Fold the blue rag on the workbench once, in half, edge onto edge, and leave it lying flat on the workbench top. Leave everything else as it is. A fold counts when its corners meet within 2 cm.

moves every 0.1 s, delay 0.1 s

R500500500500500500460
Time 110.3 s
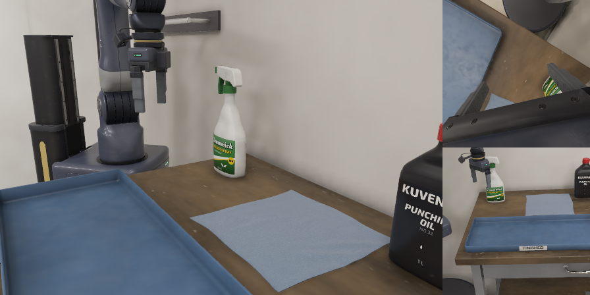C516 R460537457500600500523500597110e422458530

R503502496500496500460
R506505489500490500460
R511509481500484500460
R514512475500479500460
R517516470500475500460
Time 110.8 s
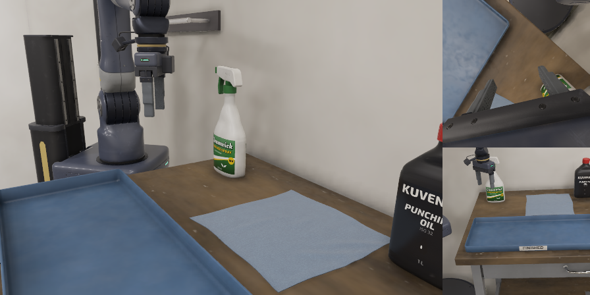C516 R464541449500600500500500600070e426459521

R519520466500474500460
R519523464500474500465
R519524463499473499500
R519525464499473499500
R518527465499473500500
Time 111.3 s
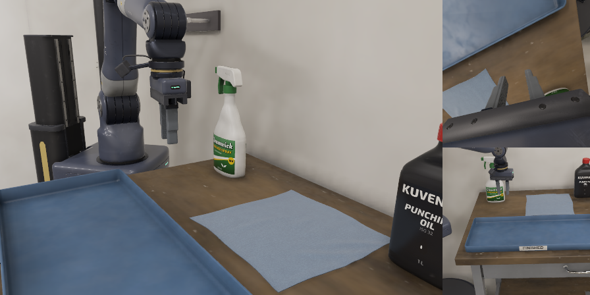C516 R475554430500600500451500587026e437467500

R517529467499473500500
R517530470500472499500
R516528474500473499500
R513523478499477500500
R509519484499484500500
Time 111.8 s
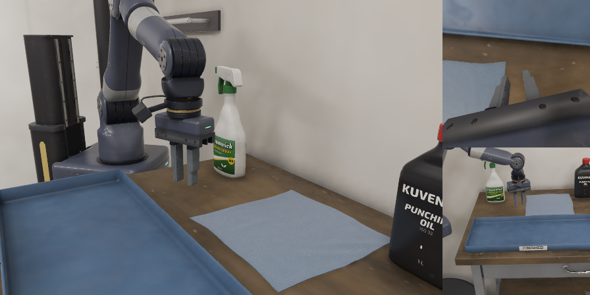C516 R484569414500600501415499552026e447479483

R506517488499492499500
R503512493
R501505498
hold
R500499501500500500500
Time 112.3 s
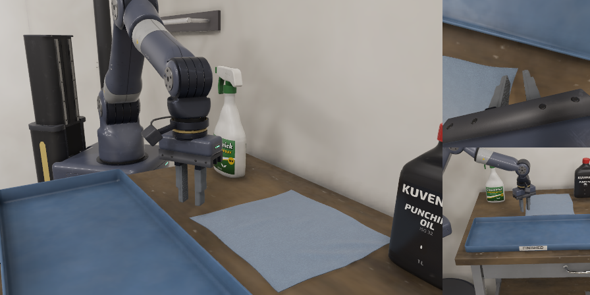C516 R486575410500600500411500546026e449482479

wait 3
R499499501
hold
R499498501
hold
hold
R500501501
R501507500
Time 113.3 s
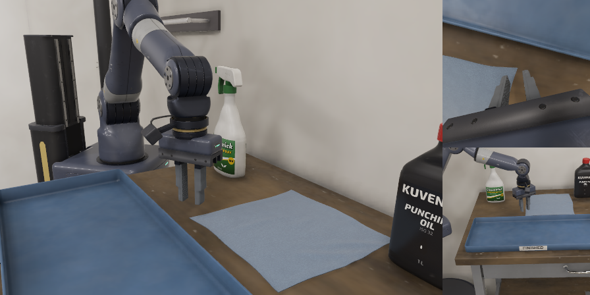C516 R486575411500600500411500546026e449482479

R502513500
R502515500
R501514500
R500512501
R500508501
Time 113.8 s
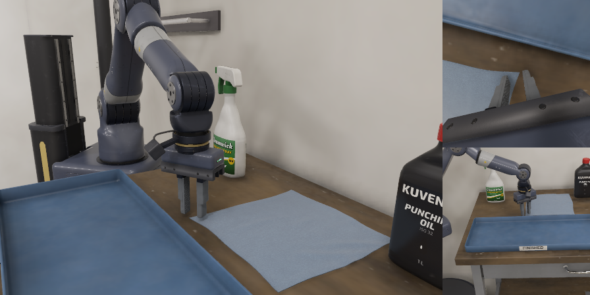C516 R486582410500600500411500546026e450485477

R499504501
R499502500
hold
hold
R502502499500500500474
R504502497
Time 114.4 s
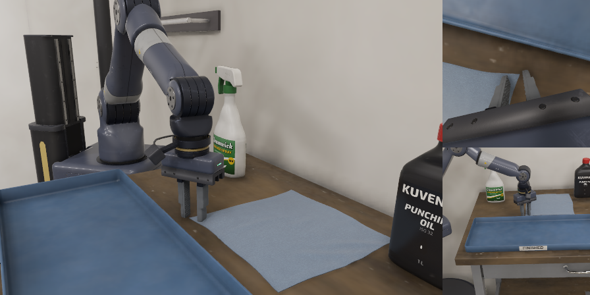C516 R487583410501600500411501546024e450486476

R506503497
R505503497
R503503499
hold
R500503500
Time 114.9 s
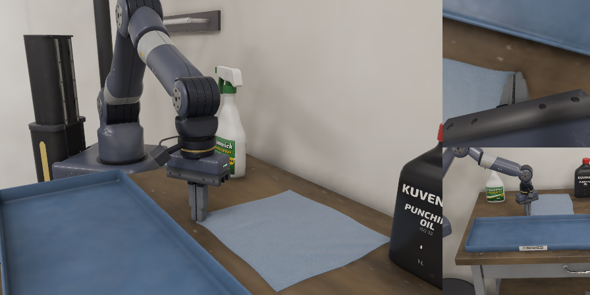C516 R489583409501600500411501546002e452487475

R500502500
R503498500499500501500
R506492499
R509486499497502501500
R510484499495505500500
R513482498493507499500
R516480497492509499500
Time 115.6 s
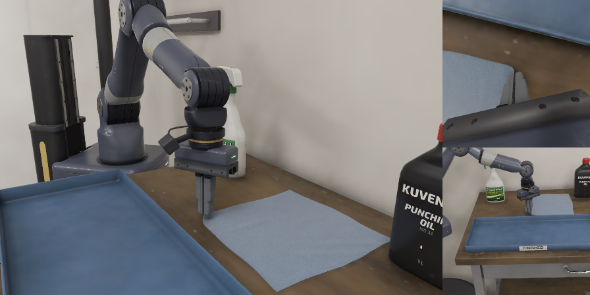C516 R494577408499600494414503550002e454485479

R520477496490511499500
R522475494490513498500
R524475491490513496500
R526477489490514495500
R529481487490514495500
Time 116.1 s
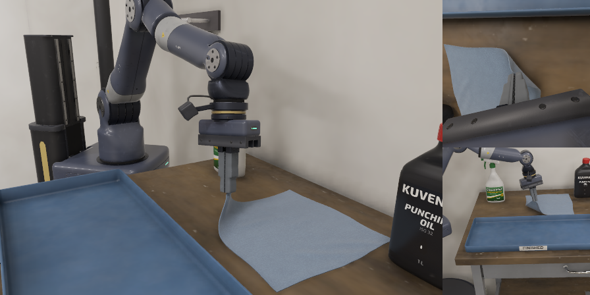C516 R506565404500597476428517567002e458484483

R531484485491513495500
R531488482491513494500
R531491479491513492500
R529496475492512491500
R527501472492512491500
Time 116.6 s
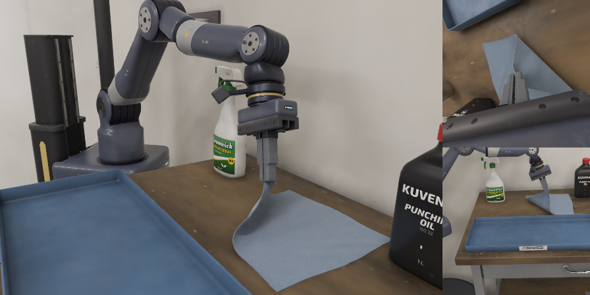C516 R523558394503592460450536579002e467493480

R523504468492512490500
R517505467493512489500
R508507466493512489500
R500508467493511489500
R491509469493510488500
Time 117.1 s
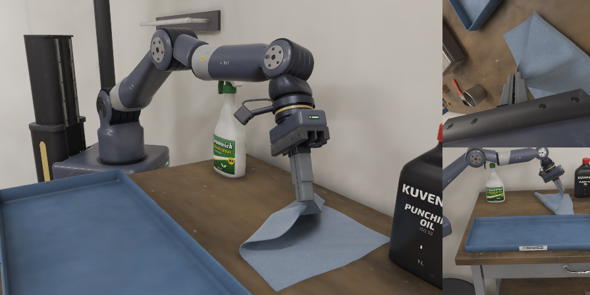C516 R533561376509584447477554581002e472509471

R483510473493509488500
R480511479494509489500
R482511485495507490500
R485511490496505492500
R488509493497505493500
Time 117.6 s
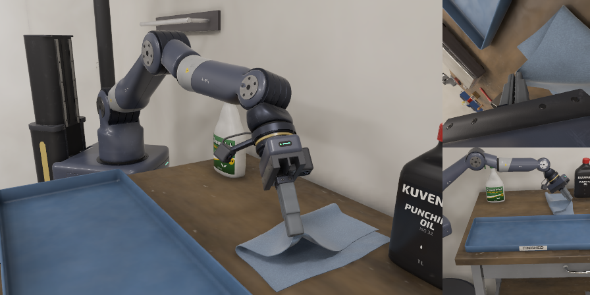C516 R524568364516575436502564577002e466506468

R495504497498503496500
R498501500
hold
hold
R497505499499500499500
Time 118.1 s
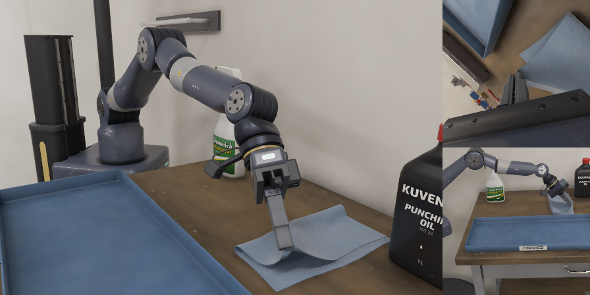C516 R522570362518573434508566575002e465506468

R495512497499501498500
R495516497499500498500
R495517498500500498500
R496514499
R498510500500500499500
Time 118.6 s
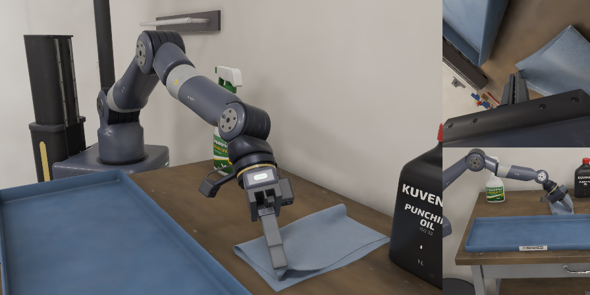C516 R520578360520572434510566575002e464508466

R499506501
hold
hold
R499498501
hold
hold
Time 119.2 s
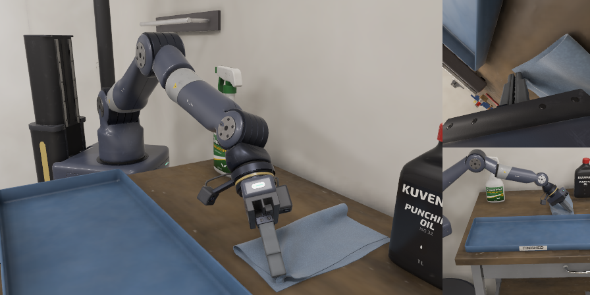C516 R520580360520572434511566575002e464508466

hold
hold
hold
R499498501500500500524
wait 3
R499502501
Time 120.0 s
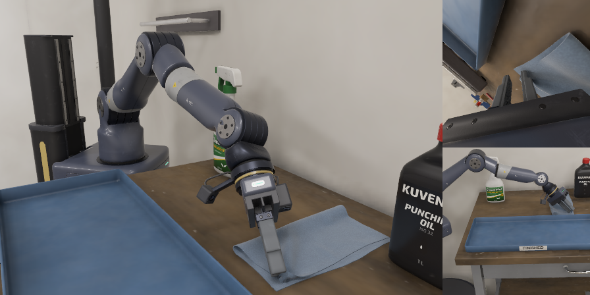C516 R520579360520572433511566574024e464508466

hold
R499500496
R497496488
R496494483
R496495483
R496497488
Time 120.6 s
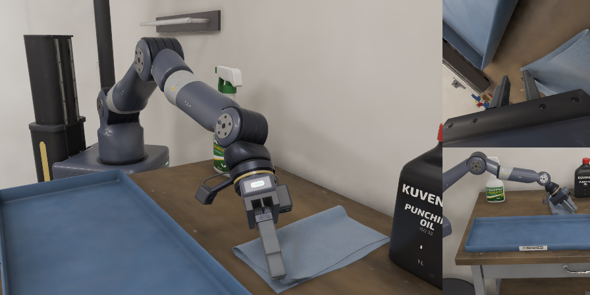C516 R519577355520572434510566575026e464514462

R497496493
R499489498
R500483502
R498476507501500500500
R495473513503500501500
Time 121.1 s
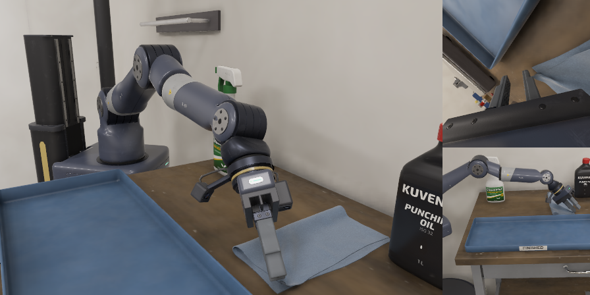C516 R518572352520572434510566575026e463512463

R490470519507500502500
R486469526512500504500
R482471531514500504500
R481476534513500504500
R482481531511500503500
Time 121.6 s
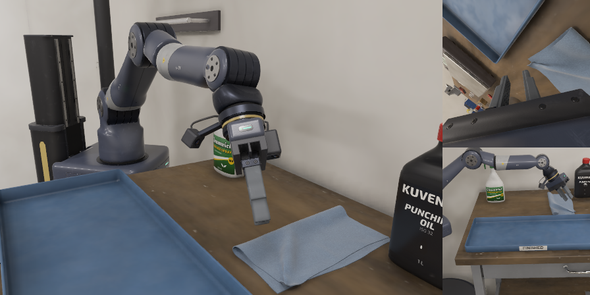C516 R512557365516584448507552585026e458498469

R484485526509500503500
R488491518506500502500
hold
R498500502
hold
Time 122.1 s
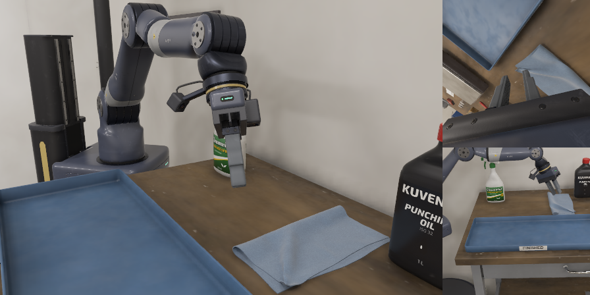C516 R506552374513589457506542590026e456493472

R499499501
hold
hold
hold
hold
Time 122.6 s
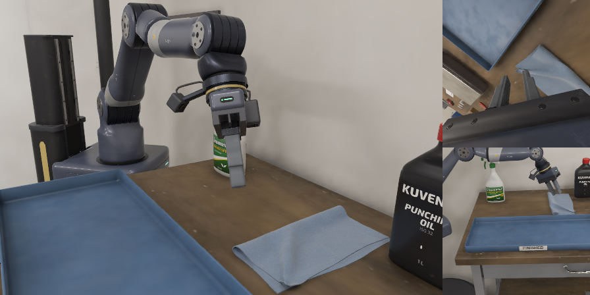C516 R506552374513590457506542590026e456493472

hold
hold
hold
hold
hold
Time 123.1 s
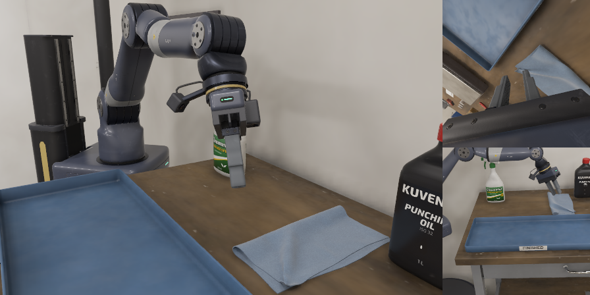C516 R506552374513590457506542590026e456493472

done
